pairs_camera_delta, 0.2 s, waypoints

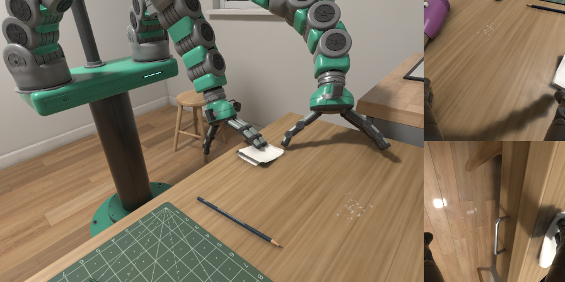R 56 33 696, 30 95 10, 66 -14 -74, 126, tips 0 -102 125, 12 100 130, -12 101 129. L 271 19 575, -7 99 -15, -95 -2 31, 126, tips 0 101 127, 12 -102 129, -12 -102 129. Camera 1099, -6 -86 -51

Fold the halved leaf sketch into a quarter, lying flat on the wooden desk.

R: position x=+8 y=+6 z=-5 rotation rx=+1.5 ry=+0.4 rz=+2.1 thumb thumb_x=+0 thumb_y=+0 thumb_z=+0 index index_x=+0 index_y=-7 index_z=+4 middle middle_x=+0 middle_y=+2 middle_z=-1 | L: position x=+7 y=-2 z=+1 rotation rx=-0.1 ry=-0.3 rz=-0.8 thumb thumb_x=+0 thumb_y=+1 thumb_z=-1 index index_x=+0 index_y=+0 index_z=+0 middle middle_x=+0 middle_y=+0 middle_z=+0
